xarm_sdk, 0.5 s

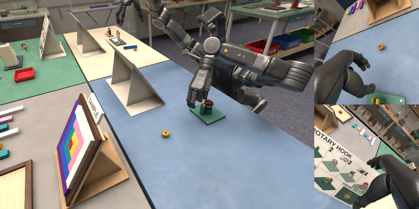R 578 -179 358, 0 0 -100, 100 0 0, 96, tips 15 -12 123, 21 106 124, 4 106 125, -13 107 122, -28 104 102. L 523 261 113, -1 0 -100, -87 -49 0, 42, tips 15 -18 124, 24 -75 125, 6 -75 125, -10 -40 66, -21 -39 60. Base. Camera 963 714 568, -40 -69 -60, -86 52 -3
right.set_servo_cartesian([577.9, -179.4, 358.0, -179.9, 0.0, 89.9])
right.set_gripper_position(850)
right.move_thumb(15.0, -12.0, 123.1)
right.move_index(21.1, 105.6, 124.2)
right.move_middle(3.9, 106.3, 125.3)
right.move_ring(-12.5, 106.7, 121.6)
right.move_little(-28.2, 104.3, 102.2)
left.set_servo_cartesian([522.7, 261.4, 113.4, 179.7, 0.4, -60.4])
left.set_gripper_position(372)
left.move_thumb(14.7, -18.2, 124.3)
left.move_index(23.6, -75.1, 125.3)
left.move_middle(6.0, -75.4, 125.3)
left.move_ring(-9.9, -39.9, 66.2)
left.move_little(-21.1, -38.7, 59.8)
base.move(0.0, 0.0, 0.0)

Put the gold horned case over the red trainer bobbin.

right.set_servo_cartesian([578.2, -179.4, 357.7, -179.9, 0.0, 89.9])
left.set_servo_cartesian([606.5, 265.2, 96.3, 180.0, 0.1, -76.7])
left.move_thumb(14.8, -18.1, 124.3)
left.move_index(23.6, -75.2, 125.2)
left.move_ring(-10.0, -39.7, 65.5)
left.move_little(-20.8, -38.6, 59.8)
base.move(0.1, 0.0, 0.0)
